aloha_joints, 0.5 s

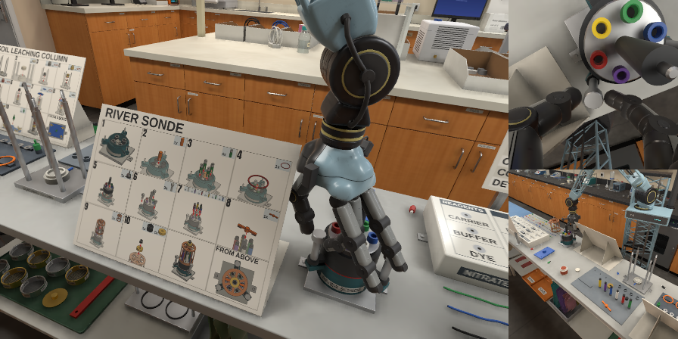R joints 35 44 -27 112 36 32 48, 400 -506 129, 0 0 -100, -69 -72 1, 27, tips 0 -27 176, 30 125 157, 0 24 178, -30 120 161. Torso joints 604. Base. Camera 3 -413 480, 86 6 -51, 11 -99 6
[0.605, 0.769, -0.470, 1.953, 0.621, 0.563, 0.837, 0.18, 0.000, -0.027, 0.176, 0.030, 0.125, 0.157, 0.000, 0.024, 0.178, -0.030, 0.120, 0.161, 0.604, 0.000, 0.000, 0.000]

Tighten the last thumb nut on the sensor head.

[0.605, 0.769, -0.471, 1.953, 0.622, 0.563, 0.839, 0.03, 0.000, -0.011, 0.171, 0.030, 0.118, 0.163, 0.000, 0.004, 0.170, -0.030, 0.118, 0.163, 0.604, 0.000, 0.000, 0.000]
